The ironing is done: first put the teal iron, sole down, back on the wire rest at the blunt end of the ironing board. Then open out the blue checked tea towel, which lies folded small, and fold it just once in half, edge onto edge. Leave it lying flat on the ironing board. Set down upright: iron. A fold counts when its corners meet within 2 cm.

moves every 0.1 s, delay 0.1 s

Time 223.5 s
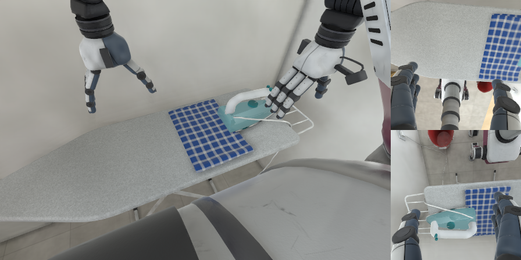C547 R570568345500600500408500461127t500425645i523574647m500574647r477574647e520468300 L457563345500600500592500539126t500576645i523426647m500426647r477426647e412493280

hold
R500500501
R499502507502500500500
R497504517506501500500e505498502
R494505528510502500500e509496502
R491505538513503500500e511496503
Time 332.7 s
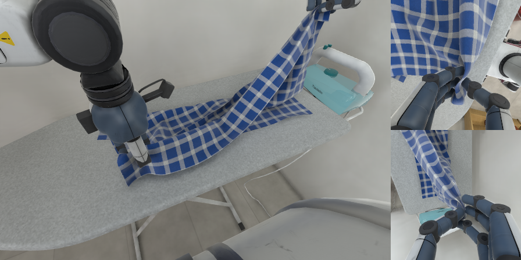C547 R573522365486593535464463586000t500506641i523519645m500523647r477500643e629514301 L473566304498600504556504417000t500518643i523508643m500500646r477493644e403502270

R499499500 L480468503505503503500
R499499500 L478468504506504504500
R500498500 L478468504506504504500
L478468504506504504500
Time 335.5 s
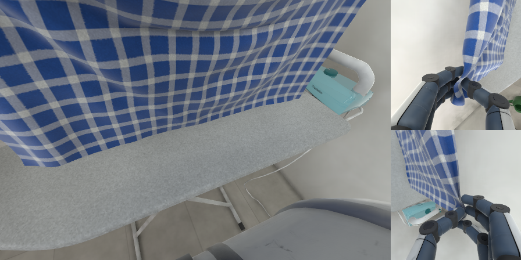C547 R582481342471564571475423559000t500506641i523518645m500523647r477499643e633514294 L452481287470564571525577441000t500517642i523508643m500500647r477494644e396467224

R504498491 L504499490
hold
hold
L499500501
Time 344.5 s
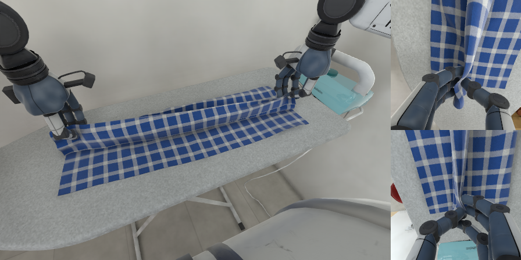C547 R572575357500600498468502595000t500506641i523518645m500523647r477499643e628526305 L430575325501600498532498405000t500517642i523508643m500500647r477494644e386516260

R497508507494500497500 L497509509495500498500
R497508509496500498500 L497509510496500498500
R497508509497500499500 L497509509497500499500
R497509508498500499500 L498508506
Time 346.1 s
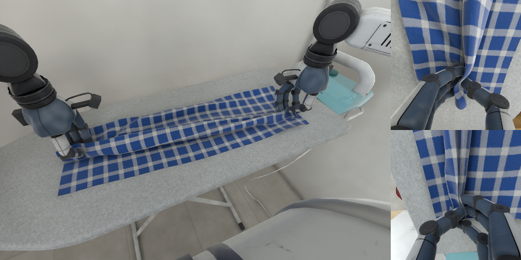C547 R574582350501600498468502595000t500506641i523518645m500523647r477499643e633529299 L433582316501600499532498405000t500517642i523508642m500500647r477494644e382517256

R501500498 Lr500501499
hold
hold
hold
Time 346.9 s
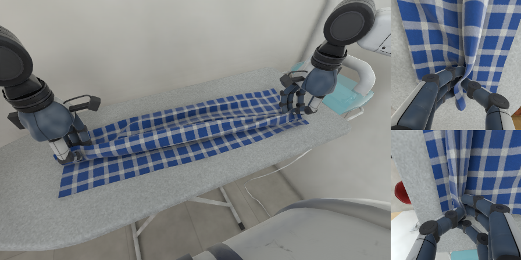C547 R575580347500600500468500595000t500506641i523518645m500523647r477499643e635530295 L434580314501600500532500405000t500517642i523508642m500500647r477495643e381516254

R505486487 L503486496e501497500
R504488486499501500500 L504490493e500495498
R505493485 L504496491
R505499485498501499500 L504504490
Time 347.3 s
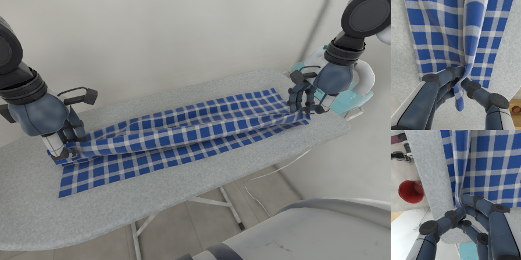C547 R577574341500600500469500595000t500506641i523518645m500523647r477499643e637531291 L435575312500600500532500405000t500517642i523508642m500500647r477495643e381514253

R504506486497501499500 L503509490
R503510487497501499500 L503510491
R504512487497501499500 L503510491500500500500
R504512487497500499500 L504510490
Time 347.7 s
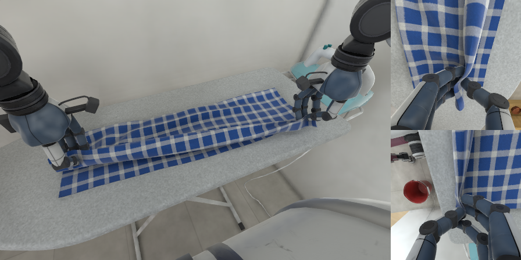C547 R579576335501600497471503596000t500506641i523518645m500523647r477499643e639532288 L437577308500600500532500405000t500517642i523508642m500500647r477495643e380515252

R503512487498500499500 L503510491501500500500
R503511488498501499500 L503509492
R502507493 L502505495
hold
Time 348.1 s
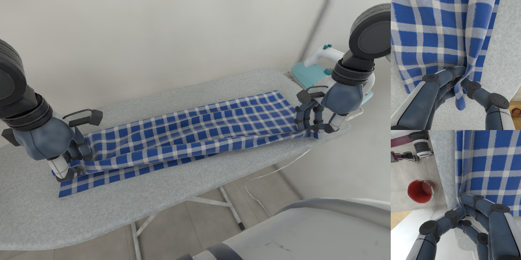C547 R580581330502600494472506596000t500506641i523518645m500523647r477499643e641534284 L438582304500600501532501405000t500517642i523508642m500500647r477495643e379516251

L500501500
hold
hold
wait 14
R502500496 L502501495500500501500
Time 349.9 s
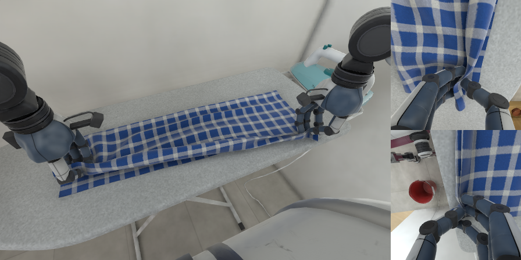C547 R581581329502600493472507596000t500506641i523518645m500523647r477499643e641534284 L438582304500600501532501405000t500516642i523508643m500499647r477495643e379517251

R503500492499500499500 L503501490
R503500490 L504501487
R503500490498499499500 L504502488501500500500
R503500490 L505502488
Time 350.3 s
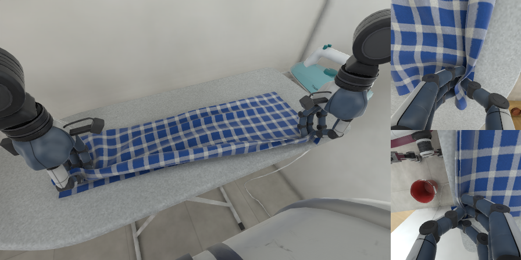C547 R582581326503600493472508596000t500506641i523518645m500523647r477499643e641535282 L439582300499600502532502405000t500516642i523508643m500499647r477495643e378516250

R503500490 L505502489
R503500490499500500500 L503504491
R503500491 L502506493
R502500494
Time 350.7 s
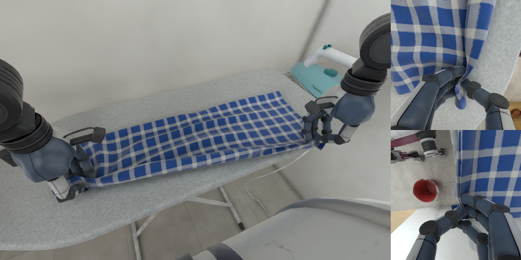C547 R583581322504600491471510595000t500506641i523518645m500523647r477499643e642536279 L441583296499600503532503405000t500516642i523508643m500499647r477495643e377516249

L501504497
L500504498
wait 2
Rt500502498i500501500m500491497r500504501 L500504497t500494498i500497501m500507497r500497502
Rt500482504i500510501m500501499r500519504 L501504495t500507502i500479505m500488501r500484504
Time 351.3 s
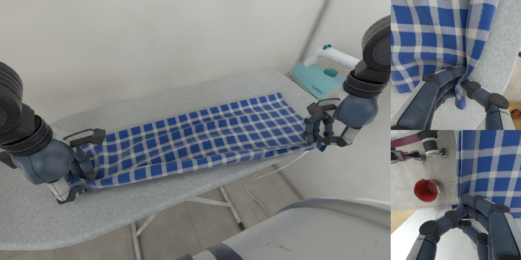C547 R583582321504599491471510595000t500506641i523518645m500523647r477499643e643537278 L441583296499600503532503405000t500516642i523508643m500499647r477495643e377516248

Rt500461505i500519502m500513500r500533504 L501504494t500521503i500459505m500468501r500471504
Rt500458505i500521502m500518500r500535503 L501503495t500526503i500458503m500463500r500469502
Rt500468502m500518500r500527500 L501502497i500465500m500464499r500472500
Rt500478499m500509500r500516499 L501503498i500472498m500471497r500478499
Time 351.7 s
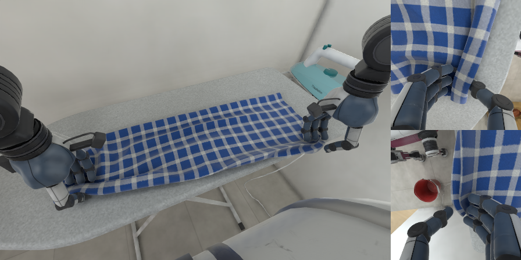C547 R583581321504599491471510595036t500479646i523534647m500532647r477526647e643537278 L442584294499600503532503405033t500530645i523479647m500479647r477474647e377516248

L500503498i500479498m500479497r500484499
Rr500503500 L500502497t500503500i500484498m500486498r500489499
L501502496t500503500m500501501r500494500
R499499501 L501502496t500504500i500503501m500508502r500498500
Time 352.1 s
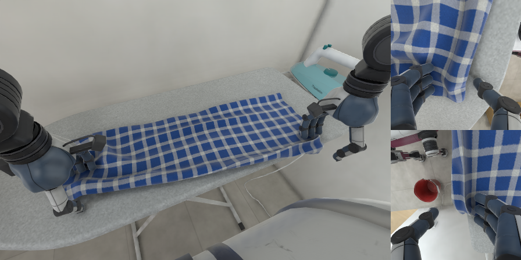C547 R583581321504599491471510595065t500459645i523541647m500541647r477541647e643537278 L442584292499600502532503405073t500540645i523451645m500450644r477452646e377516248

R499492502 L501502496i500509502m500510502r500501501
R499484503 L501501496t500504500i500510502r500504501
R499480503 L501501496i500507501m500505501r500506501
R498479503 L501502496t500502500i500506501m500504501r500507501
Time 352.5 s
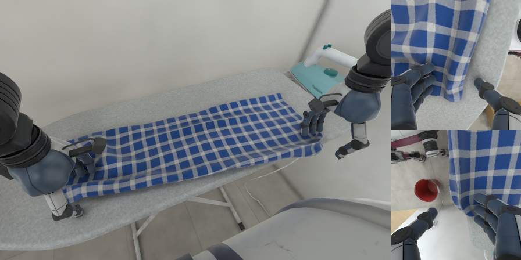C547 R583578321504600491471510595067t500457645i523541647m500541647r477541647e642536279 L443584291499600502532503405068t500543645i523455646m500456646r477450646e377516247

R497479507 L502502496t500499500r500507501
R495480511501500500500 L502502495i500504500m500503500r500507500
R493485517502500501500 L502502495i500504500m500504500r500507500
R490490523503499501500 L501502495499500500500i500504500r500507500
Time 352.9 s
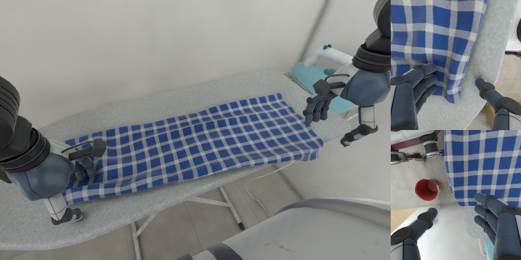C547 R582569324504600491471509595067t500457645i523541647m500541647r477541647e641534284 L443584289499600503532503405068t500544645i523458647m500458647r477455647e376516247

R489494526504499501500 L501502496r500506500
R489495527505499502500 L501502496r500505500
R489496525505499502500 L502502495
R491497521504499502500 L502502495r500504500
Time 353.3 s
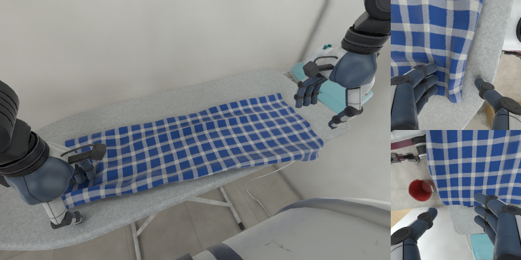C547 R577566335502600496470504595067t500457645i523541647m500541647r477541647e638530291 L444584288498600503532504405065t500543645i523459647m500459647r477459647e376515246

R495499513 L501502495
L501502495r500503500e499505500
L501502496m500501500
Lr500502500
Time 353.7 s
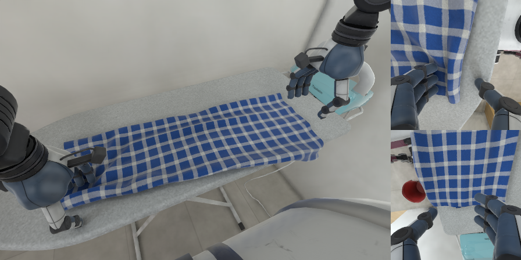C547 R575565341500600500469500595067t500457645i523541647m500541647r477541647e636528294 L444584286498600503532504405065t500543645i523459647m500460647r477460647e376516246

Li500502499
hold
R499500500 Lr500501500
Li500501500
R498501503 L500494499r500501500
R497502507 L500485499i500500501m500500499
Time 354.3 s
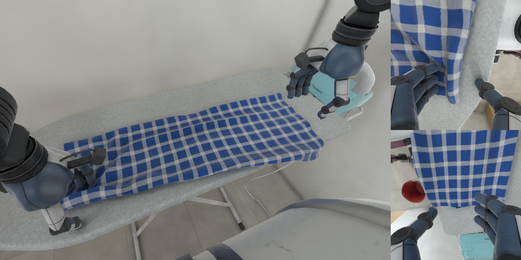C547 R575565340500600500469500595067t500457645i523541647m500541647r477541647e636528294 L444584286498600503532504405065t500543645i523461646m500460647r477460647e376516246

R496502511 L500477501i500499501r500499500
R495503512 L500474503i500498500m500499500
R495504513 L497476510
R495504513 L494481517r500499500
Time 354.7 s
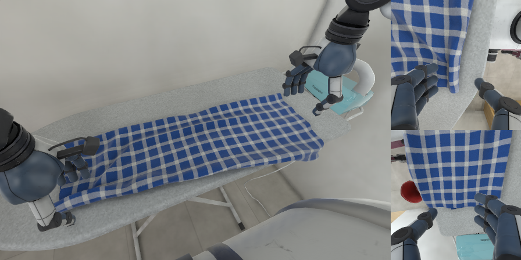C547 R573566344500600500469500595067t500457645i523541647m500541647r477541647e634527297 L444575286499600503532503405065t500543645i523460647m500460646r477460647e376512245

R495503513 L492488524499500500500
R495503512 L491494529499500500500
R494504513 L491498530
R494504513 L490499530499500499500
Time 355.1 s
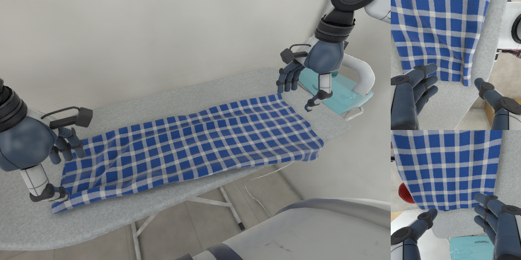C547 R571567350500600500469500595067t500457645i523541647m500541647r477541647e631525301 L441569295499600501532502405066t500543645i523459646m500459647r477460647e378509247

R495503511e494501508 L490499528
R496502510 L491499526
R498502506 L495499517
hold
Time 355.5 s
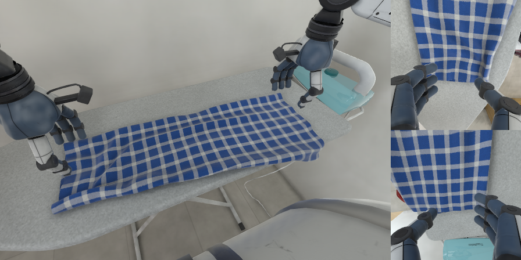C547 R569568354500600500469500595067t500457645i523541647m500541647r477541647e629525304 L438569307500600500532500405066t500543645i523459646m500459647r477460647e381510251

R500500500 L499500500
hold
L500501500
R500500500
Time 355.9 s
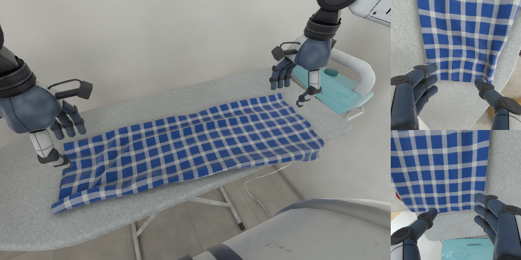C547 R569569355500600500469500595067t500457645i523541647m500541647r477541647e628525304 L437568308500600500532500405066t500543645i523459646m500459647r477460647e381510252

R500500500
R500507501500501500500 L500507502
R499515503 L499516505499499500500
R499522505500501500500 L499522506499498500500
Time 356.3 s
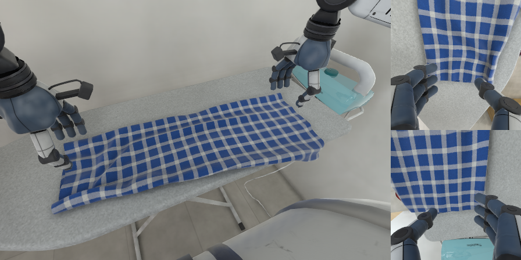C547 R569569355500600500469500595067t500457645i523541647m500541647r477541647e628525305 L437569309500600501532501405066t500543645i523459646m500459647r477460647e381511252

R499523505500502500500 L499523506500498500500
R500521503 L499521504500498500500
R500517502 L499517502
R500514501 L500514501
